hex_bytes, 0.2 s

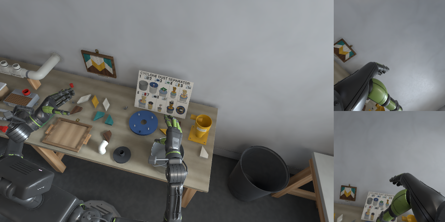R 35 769 481, -40 57 72, 35 -63 69, 96, tips 15 -12 123, 21 106 124, 4 106 125, -13 107 122, -28 104 102. L -363 687 546, 98 -15 14, 16 7 -99, 96, tips 15 12 123, 21 -106 124, 4 -106 125, -13 -107 122, -28 -104 102. Base. Camera 1314, 6 80 60, 100 -7 0

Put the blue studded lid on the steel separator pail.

7EB67E85A9FD8C79D7000800800800800800800800800800800800800800800800800800800800800800000800800800800800800800800800800800800800800800800800800
